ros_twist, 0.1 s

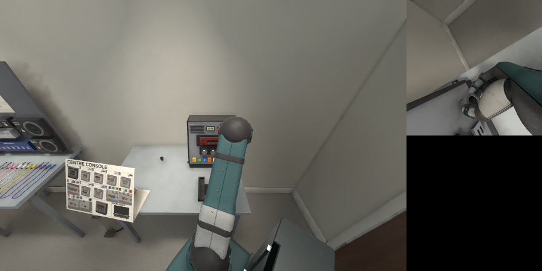R 270 -540 108, 65 -67 -36, -52 -4 -85, 23, tips 15 28 124, 22 64 125, 4 68 125. Base. Head -50 36. Camera -4 106 808, 52 -62 -58, -77 -64 0

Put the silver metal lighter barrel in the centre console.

twist: {linear: {x: 0.000, y: -0.009, z: 0.006}, angular: {x: 0.00, y: 0.00, z: 0.00}}
gripper: {position: 0.008}
thumb: {thumb_x: 0.000, thumb_y: 0.000, thumb_z: 0.000}
index: {index_x: 0.000, index_y: 0.000, index_z: 0.000}
middle: {middle_x: 0.000, middle_y: 0.000, middle_z: 0.000}
cmd_vel: {linear: {x: 0.000, y: 0.000}, angular: {z: 0.00}}
head: {pan: 0.00, tilt: 0.00}
